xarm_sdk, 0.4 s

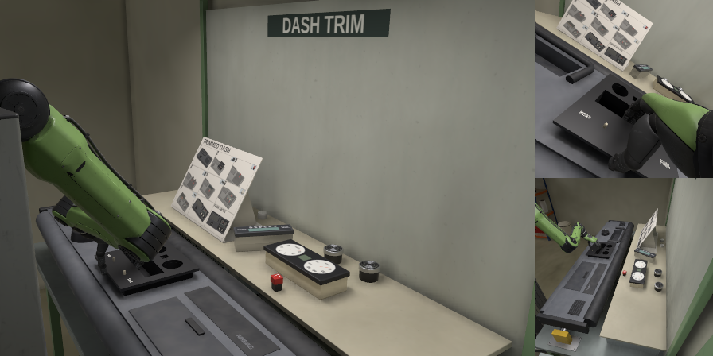R 347 -471 920, 6 -5 -100, -16 -99 4, 65, tips 15 6 124, 21 86 126, 4 87 126, -13 87 122. Base. Camera -793 75 1505, 70 -66 -27, -69 -73 1
arm.set_servo_cartesian([346.9, -470.9, 920.1, 177.9, -3.8, -9.3])
arm.set_gripper_position(577)
arm.move_thumb(14.8, 6.5, 124.5)
arm.move_index(20.6, 86.3, 125.6)
arm.move_middle(3.9, 86.9, 125.6)
arm.move_ring(-12.9, 87.3, 122.0)
base.move(0.0, 0.0, 0.0)

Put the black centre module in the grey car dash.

arm.set_servo_cartesian([345.2, -473.7, 917.5, 177.1, -3.8, -9.3])
arm.set_gripper_position(448)
arm.move_thumb(16.9, 51.6, 114.5)
arm.move_index(20.2, 60.4, 121.7)
arm.move_middle(4.3, 72.9, 122.7)
arm.move_ring(-12.4, 81.2, 121.8)
